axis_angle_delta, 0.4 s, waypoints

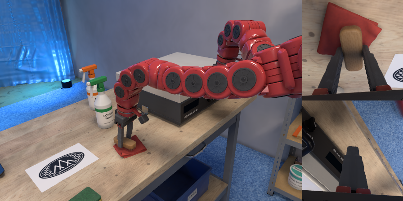R 558 -169 136, 16 0 -99, -76 64 -12, 0. L 723 201 32, 19 3 -98, -16 99 0, 35. Camera 121 629 553, 65 -62 -44, -71 -70 -5

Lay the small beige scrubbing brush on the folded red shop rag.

right position: 0.1 0.1 0.0; rotation: -0.24 -0.97 0.07 0.3
left position: 0.0 0.1 0.7; rotation: -0.20 0.51 -0.83 0.5; gripper: 5.2
